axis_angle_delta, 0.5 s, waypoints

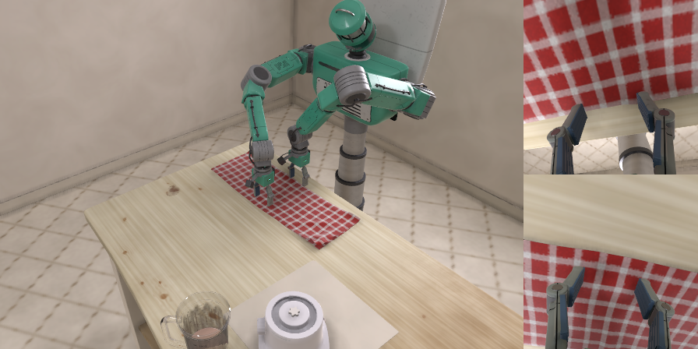R 559 39 945, 0 -1 -100, 3 -100 1, 66. L 373 35 946, 0 0 -100, 2 -100 0, 65. Base. Camera 1409 1129 2040, -50 -64 -58, -78 62 -2

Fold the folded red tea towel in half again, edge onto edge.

right position: 0.3 0.0 -2.6; rotation: 0.32 -0.92 0.23 0.3
left position: 0.1 -0.1 -2.6; rotation: -0.20 -0.48 0.85 0.5
base: 0.0 0.0 0.0
